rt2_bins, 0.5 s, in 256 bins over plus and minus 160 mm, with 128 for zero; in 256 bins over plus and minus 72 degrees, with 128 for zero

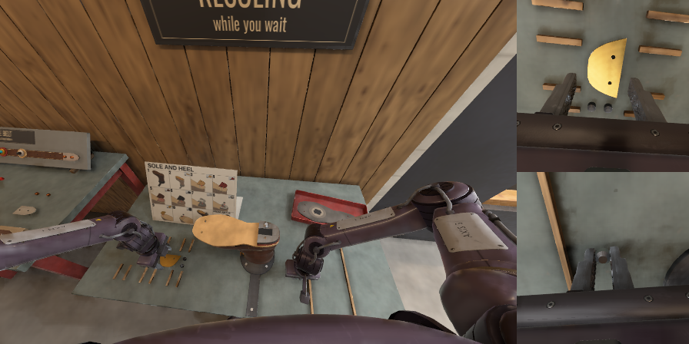R 278 -168 32, 0 0 -100, 17 99 0, 16. L 379 359 51, 0 0 -100, 99 -16 0, 62. Base. Camera 135 -5 799, 68 -5 -74, -7 -100 0

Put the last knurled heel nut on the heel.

0 128 128 136 128 128 128 254 128 128 128 128 128 128 112 128 128 128
